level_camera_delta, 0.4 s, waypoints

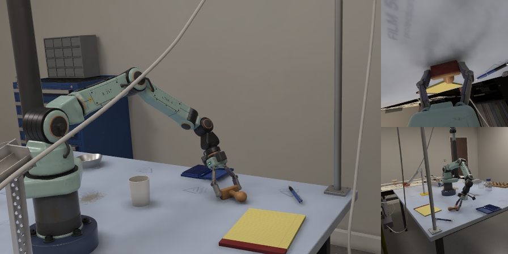R 83 439 1203, 30 86 -42, 82 0 57, 61. Camera 1211, -1 20 98, 100 6 0

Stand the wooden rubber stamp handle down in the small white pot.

R473419504515493527490
